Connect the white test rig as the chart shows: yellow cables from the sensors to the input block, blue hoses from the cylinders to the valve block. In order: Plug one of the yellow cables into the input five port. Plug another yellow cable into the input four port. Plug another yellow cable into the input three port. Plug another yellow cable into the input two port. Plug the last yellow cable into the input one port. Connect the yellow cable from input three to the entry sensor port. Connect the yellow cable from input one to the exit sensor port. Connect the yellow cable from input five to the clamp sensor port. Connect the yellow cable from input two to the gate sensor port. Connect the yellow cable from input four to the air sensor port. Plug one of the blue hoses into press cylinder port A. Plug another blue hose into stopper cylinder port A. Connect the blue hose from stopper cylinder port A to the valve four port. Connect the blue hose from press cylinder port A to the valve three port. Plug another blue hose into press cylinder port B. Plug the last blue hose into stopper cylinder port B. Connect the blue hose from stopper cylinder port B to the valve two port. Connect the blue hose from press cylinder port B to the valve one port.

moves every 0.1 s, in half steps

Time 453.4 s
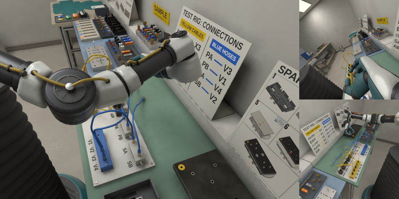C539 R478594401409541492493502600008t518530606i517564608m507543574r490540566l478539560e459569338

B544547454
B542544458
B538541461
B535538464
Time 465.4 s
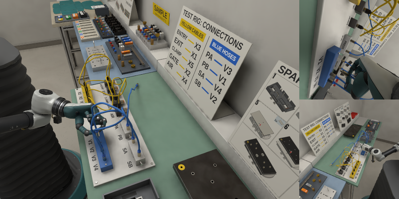C539 R458636369557527423580502560000t518536606i519556608m507545562r490542556l478541551e370589332

R500514503
R500504503
hold
hold
hold
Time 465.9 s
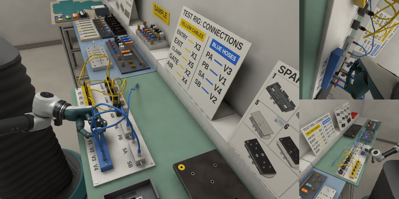C539 R458638369558528423580502560000t518536606i519556608m507545562r490542556l478541551e369590333

hold
hold
R502496504
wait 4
R500498503
hold
hold
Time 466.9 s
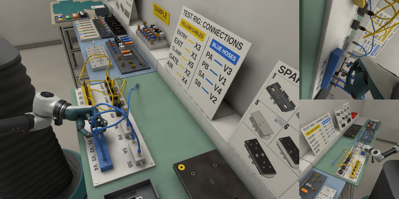C539 R459638369558527423580502560000t518536606i519556608m507545562r490542556l478541551e370591333

hold
R500506503494498500500
R502516501492498501500
R502518501
R502512504497500500500
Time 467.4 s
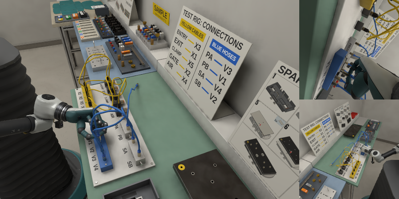C539 R459641369558525423579504561000t518536606i519556608m507545562r490542556l478541551e368593335

R500508503
R500506503
R500504503
R500504503
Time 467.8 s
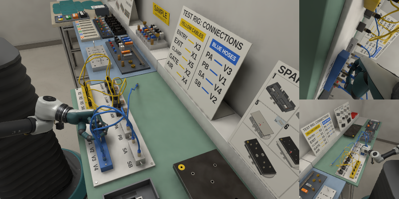C539 R459642369558524422579505561000t518536606i519556608m507545562r490542556l478541551e368594336

R500504503
R500504503
hold
hold
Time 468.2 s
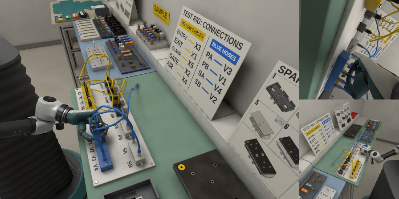C539 R459643369558524422579505561000t518536606i519556608m507545562r490542556l478541551e368594336

hold
R500502500t503523484i505477482
R498504499t504524483i506476481
R498508499501500498500
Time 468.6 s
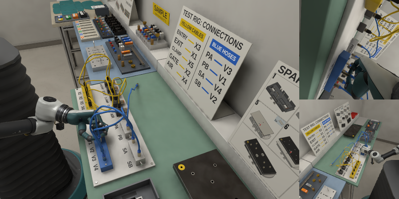C539 R459643369558525423579504561000t517537606i519556608m507545562r490542556l478541551e368594336

R498512499
R498512499501500498500
R497514497
R498518496501500498500
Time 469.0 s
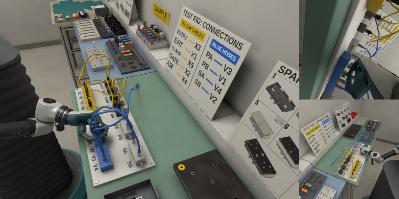C539 R459644369559524423579503561000t516537606i518556608m507545562r490542556l478541551e367594337

R498520496
R497520495
R497518495500502500500
R498514496
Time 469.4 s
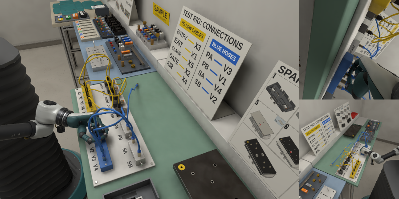C539 R459646369559524423579501561000t515537606i518557608m507545562r490542556l478541551e367595337

hold
hold
R500508497t505518488i505481486
R500502500t502507496i502492496
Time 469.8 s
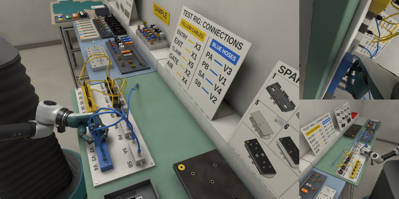C539 R459646369559525423579500561000t515537605i518557608m507545562r490542556l478541551e367596338

R502498501t500499500i500501500
R502494504t500497500i499503500
R500492506t500495501i499505500
R495490512t502493501i499508499m500499505r500500503l500500503
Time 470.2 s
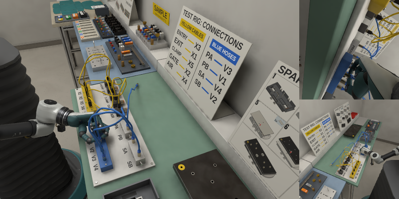C539 R459645370559525423579501561005t515532606i518561608m507545562r490542556l478541551e367596338

R479478527t503493501i500505499m500498507r500499504l500499503
R460464542498504499500t503498500i500502500m499499508r500500505l501498506
R442440542500514497500t501501500m499500506r500499505l500499504
R433422537501524493500m500500505r500500503l500500503
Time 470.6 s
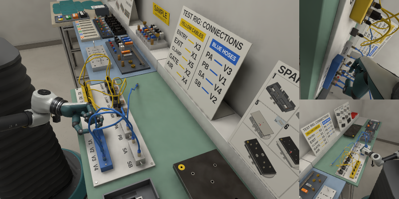C539 R450637376555524420583500556010t517529606i518564608m506543572r490541563l478540557e359599342

R447400539506530490500m500500502r500500502l500500502
R472386547513530485500t500501500m500500502r500500502
R494376553521530482500
R504374556530530481500r500499501l500500501
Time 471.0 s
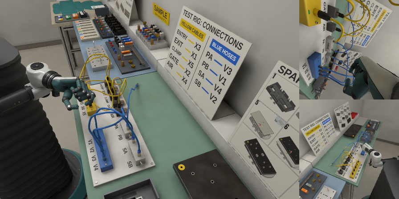C539 R445616384541529413591486538009t517530607i518564608m506543574r490541565l478540558e352607356

R511376563540530485500r500499501
R520384571549528487500
R535402581555520492500
R550422592555512498500
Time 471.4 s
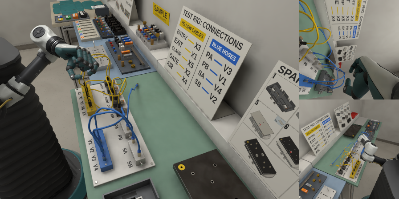C539 R449596399530554421594471515009t517530606i518564608m506543574r490540566l478540559e363619384

R561444601553502504500
R568464605546494505500
R570486609539490510500
R564502609533488513500
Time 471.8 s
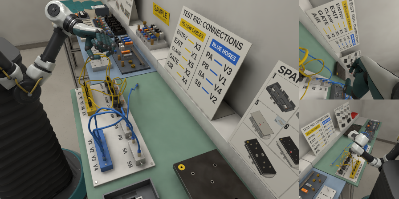C539 R462592420528576442596473510009t517530606i518564608m506543574r490540566l478540559e383618409

R561514612529486515500
R560522611528486514500
R558532610527488515500
R555542607527490515500
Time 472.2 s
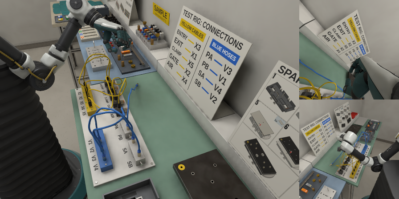C539 R474597442523588459597481513009t517530606i518564608m506543574r490540566l478540559e392612422

R549554604525492517500
R545564600527496518500
R539576592527500521500
R532590581527506524500
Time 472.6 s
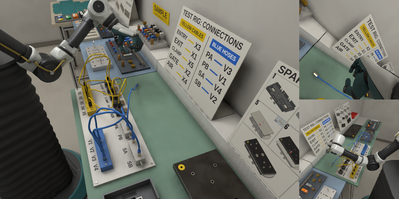C539 R483610461511596475599492513009t517530606i518564608m506543574r490540566l478540559e398607429

R525606562523512525500
R518616540520518526500
R510618516516520524500
R503612500511522523500
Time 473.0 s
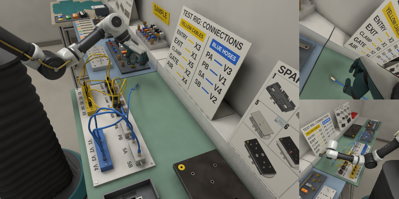C539 R486633469491599486600509501009t517530606i518564608m506543574r490540566l478540559e403605430

R496596489507520519500
R495576485504518514500
R493554486503514508500
R494536489502510507500
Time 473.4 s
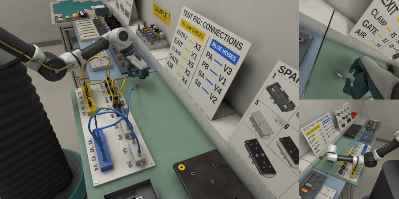C539 R485647467480598491598519490009t517530606i518564608m506543574r490540566l478540559e405605428

R495518493
hold
hold
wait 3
R497496497
